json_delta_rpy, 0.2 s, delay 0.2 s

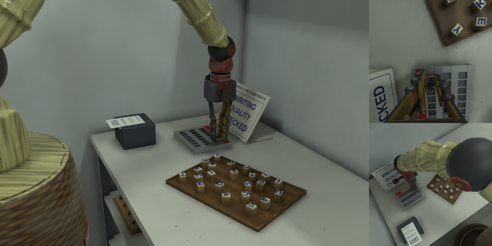R 577 421 45, -1 0 -100, -96 -29 1, 19. Base. Camera 330 -682 531, 11 92 -37, 99 -13 0

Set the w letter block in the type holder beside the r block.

{"arm": {"position": {"x": 0.1, "y": 0.3, "z": 0.0}, "grip": 0.26}}
